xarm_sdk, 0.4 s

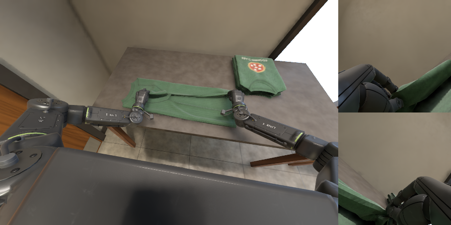R 610 -283 47, 70 0 -72, 72 0 70, 0, tips 15 44 101, 18 48 107, 3 38 102, -11 39 102, -23 40 92. L 537 208 46, 76 0 -64, -64 0 -76, 0, tips 14 -38 102, 18 -49 106, 1 -44 104, -11 -40 102, -23 -42 92. Base. Camera 120 10 586, 50 8 -86, 16 -99 0
right.set_servo_cartesian([610.2, -282.9, 46.7, 135.9, -0.1, 89.9])
right.set_gripper_position(0)
right.move_thumb(15.0, 44.1, 101.0)
right.move_index(18.0, 47.9, 106.6)
right.move_middle(3.4, 37.7, 102.4)
right.move_ring(-10.8, 38.6, 102.5)
right.move_little(-23.4, 39.8, 92.1)
left.set_servo_cartesian([536.9, 207.9, 46.3, -130.1, 0.0, -90.2])
left.set_gripper_position(0)
left.move_thumb(13.8, -37.9, 102.4)
left.move_index(17.6, -48.5, 106.0)
left.move_middle(1.4, -44.4, 104.1)
left.move_ring(-11.0, -39.8, 101.9)
left.move_little(-23.3, -41.9, 91.8)
base.move(0.0, 0.0, 0.0)

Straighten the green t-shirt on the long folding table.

right.set_servo_cartesian([608.7, -282.5, 48.0, 136.0, -0.1, 89.9])
right.set_gripper_position(328)
right.move_thumb(12.2, 15.6, 105.1)
right.move_index(18.0, 63.2, 105.7)
right.move_middle(2.9, 63.0, 105.4)
right.move_ring(-11.0, 59.8, 102.7)
right.move_little(-23.5, 63.7, 92.4)
left.set_servo_cartesian([533.8, 207.8, 48.4, -130.1, -0.1, -90.2])
left.set_gripper_position(327)
left.move_thumb(12.5, -15.6, 104.5)
left.move_index(18.0, -63.1, 104.9)
left.move_middle(2.8, -62.9, 104.6)
left.move_ring(-11.0, -63.2, 102.6)
left.move_little(-23.4, -64.8, 92.1)
base.move(-0.2, -0.1, 0.0)
